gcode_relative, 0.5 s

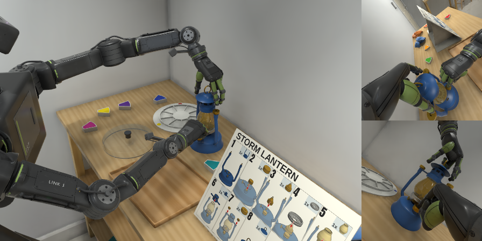R 620 215 68, 46 52 -72, 48 53 70, 0, tips 21 44 81, 17 48 125, 6 44 74, -10 40 66, -22 38 60. L 654 254 212, 0 1 -100, -63 78 1, 94, tips 15 8 124, 23 -101 126, 7 -102 125, -10 -40 64, -22 -39 58. Base. Camera 482 -962 870, 5 85 -53, 100 -7 -2

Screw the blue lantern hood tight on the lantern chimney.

T2 G91 G1 X0.0 Y0.1 Z0.3 A0.2 B-0.1 C41.7 S94.4
T2 M100 (index) 0.1 -0.9 -0.2
T2 M100 (ring) 0.0 0.1 1.0
T2 M100 (little) -0.3 0.1 1.1
